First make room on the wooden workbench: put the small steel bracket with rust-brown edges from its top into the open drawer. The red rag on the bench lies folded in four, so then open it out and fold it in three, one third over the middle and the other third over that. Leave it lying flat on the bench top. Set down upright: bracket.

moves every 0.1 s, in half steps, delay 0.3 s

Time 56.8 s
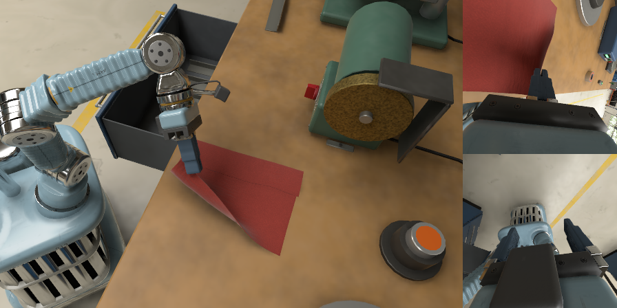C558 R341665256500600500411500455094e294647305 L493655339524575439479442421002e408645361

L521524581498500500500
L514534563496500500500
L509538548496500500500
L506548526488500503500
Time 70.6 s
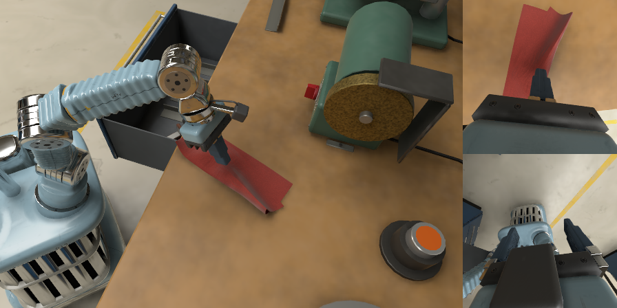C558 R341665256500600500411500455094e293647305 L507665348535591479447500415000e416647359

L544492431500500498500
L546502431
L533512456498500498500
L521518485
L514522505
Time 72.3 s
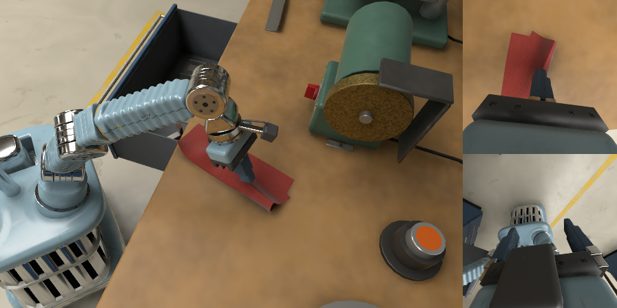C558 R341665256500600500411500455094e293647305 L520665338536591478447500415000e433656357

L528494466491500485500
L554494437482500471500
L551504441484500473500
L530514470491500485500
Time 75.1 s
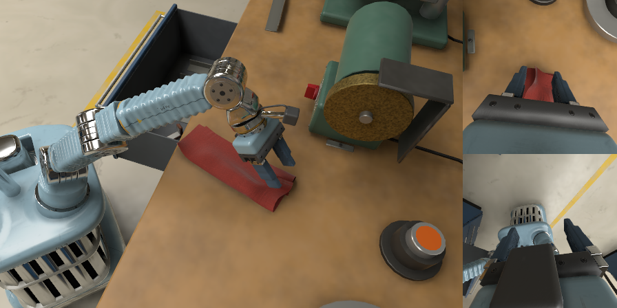C558 R341665256500600500410500455094e293647305 L538660337553578466445500416051e441659362

L506508500487488481500
L504510502485484477500e416462469
L504512506485486481490e436476474
L508520506487490489500e467488488
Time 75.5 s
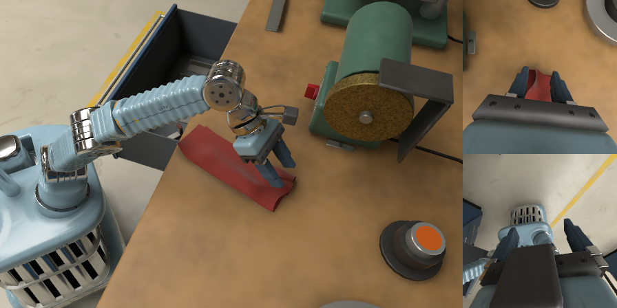C558 R341665256500600500411500455094e293647305 L538661337557575465448500415042e438657361

L508526506492496498492
L506526504494500502500
L502520502496500502476
L500508502
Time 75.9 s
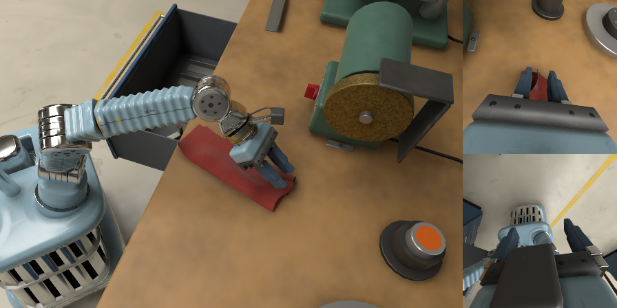C558 R341665256500600500411500455094e294647305 L540665338567564463455496411026e425651357

hold
hold
L498492502496500502500
L498478506484500507500
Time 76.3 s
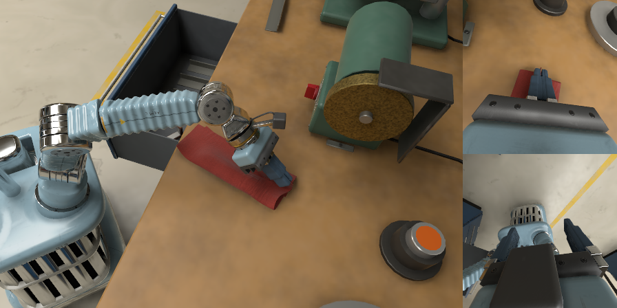C558 R341665256500600500410500455094e293647305 L541669338566564462455494411002e425651357

L501464510473500514500
L503458516465500516500
L503464518467500516500
L501476512479500509500
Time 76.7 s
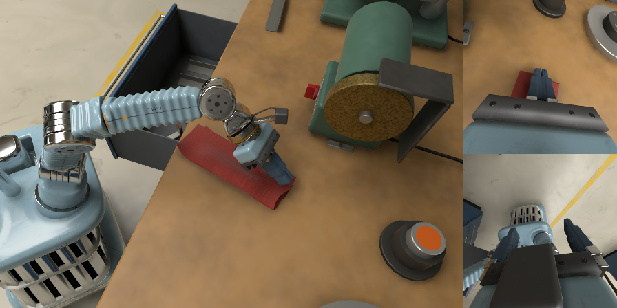C558 R341665256500600500411500455094e293647305 L541667338564564457455486412002e426652359

hold
hold
hold
hold
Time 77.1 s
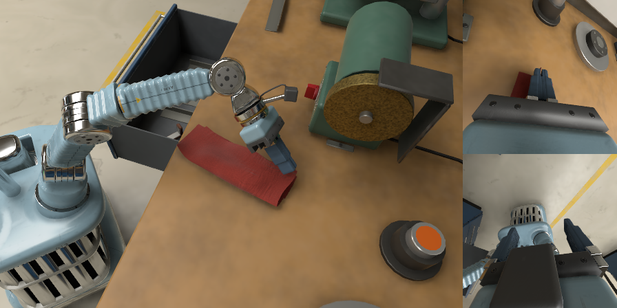C558 R341665256500600500410500455094e293647305 L542661341558561446458466416002e433653366

hold
L503504512490498503500
L507514524480496505500
L512520531476494507500
L510522527476492507500
L507522522482494505500
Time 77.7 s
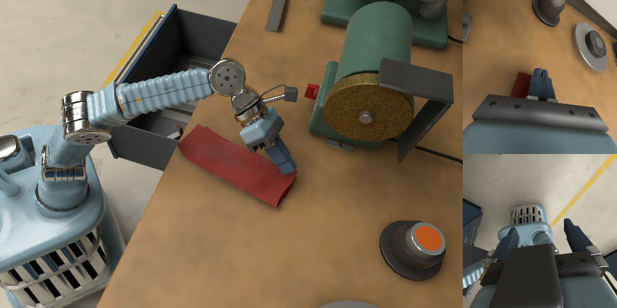C558 R341665256500600500411500455094e294647305 L542662341558560445458464417002e433653367

L501520514488498503500
L498516506492500502500
L496510500
L496504498498500502500
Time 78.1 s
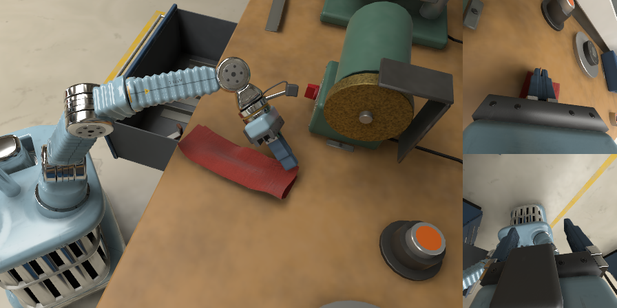C558 R341665256500600500410500455094e294647305 L545667347558553439464449422002e433652371

hold
hold
hold
L503496512504500498526
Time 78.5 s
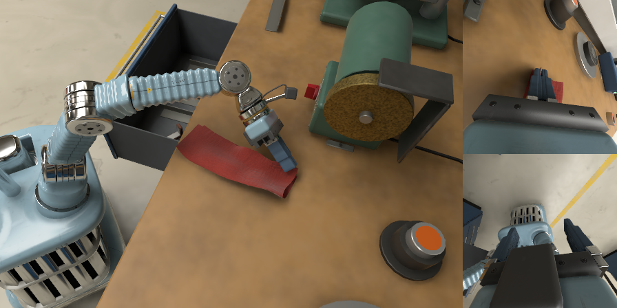C558 R341665256500600500411500455094e294647305 L545670347557552437465446424002e433652372

L507498522506500496529
L507496520508500496500
L505486512510500493524
L505466514521500489500
L499452518535502486504
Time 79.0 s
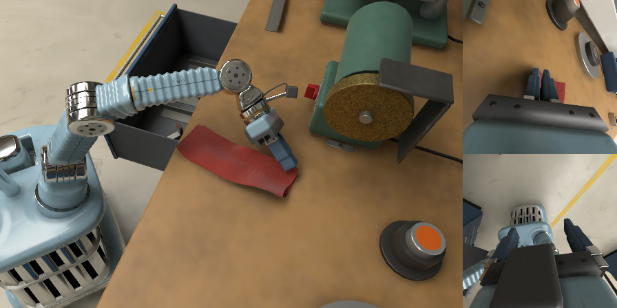C558 R341665256500600500411500455094e294647305 L546670349558553438464448422016e434653373

L470460496546508493500
L434474470554516501505
L413482455558520507500
L415484459555520507500
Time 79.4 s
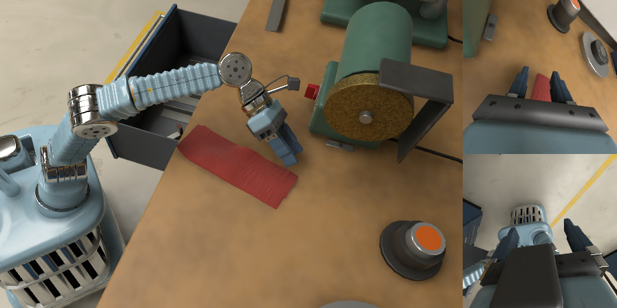C558 R341665256500600500410500455094e294647305 L547665352561558446461463416044e435654371

L444490473536512506500
L475496489
hold
L496498502
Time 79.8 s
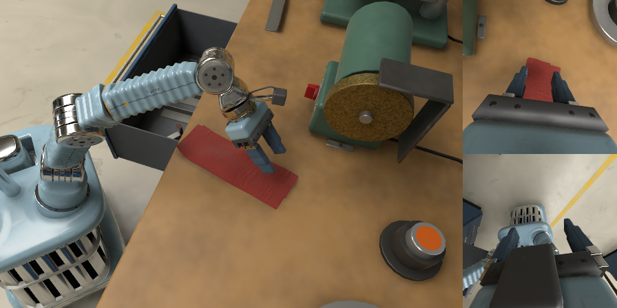C558 R341665256500600500411500455094e294647305 L532661345554576465450495413049e429652363

L498496502
hold
hold
L467524524511498517494
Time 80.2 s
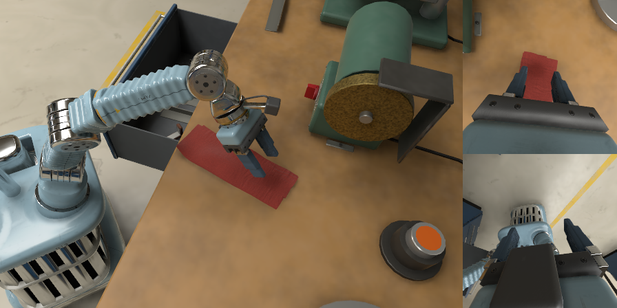C558 R341665256500600500411500455094e294647305 L530661344553579469449500414049e428652361

L441548546520494533500
L445550543516494527500
L465540524
L477532513
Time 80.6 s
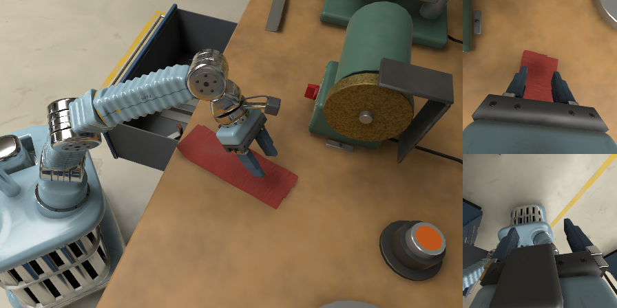C558 R341665256500600500410500455094e293647305 L528663345550582471449500414044e428652361

L485526509500500502500
L502514500
L519504489
L527498484
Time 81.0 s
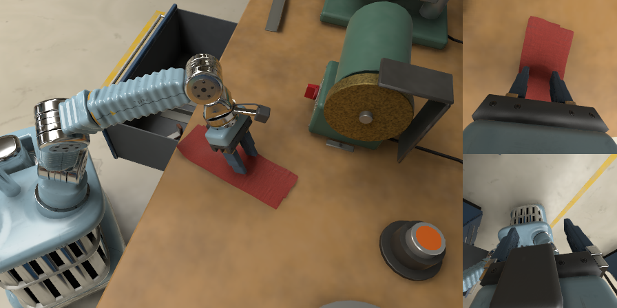C558 R341665256500600500411500455094e294647305 L520673352540589478451500413043e422650359

L527494484
L513470489
L490446499500500500500
L449438513504500508500
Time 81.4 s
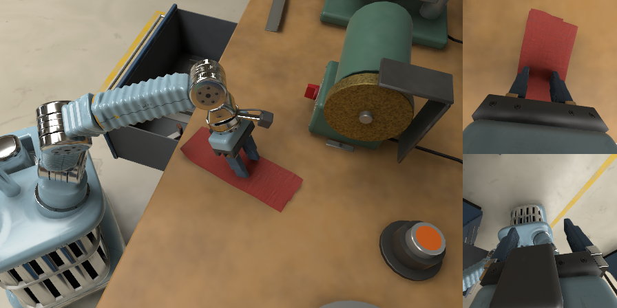C558 R341665256500600500411500455094e294647305 L522675350539589478451500413043e425651358

L423450521509500513500
L439470516507500512500
hold
hold
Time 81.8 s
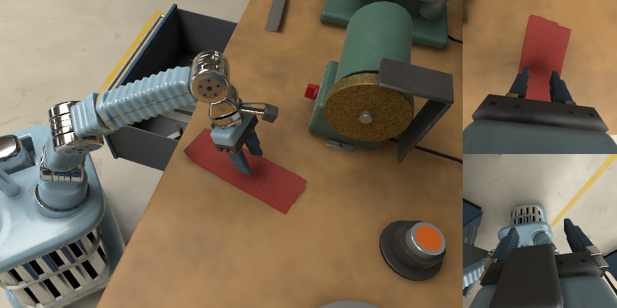C558 R341665256500600500411500455094e293647305 L520667350538590479451500413043e429652360

hold
hold
L454502501504502508500
L410506499507504514500
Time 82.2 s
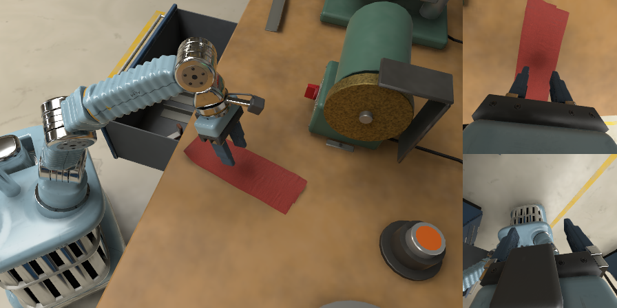C558 R341665256500600500411500455094e294647305 L513663352533593482452500413043e426651361

L386506497509504517500
L390510497511504517500
L408518500509502515500
L428524500507502512500
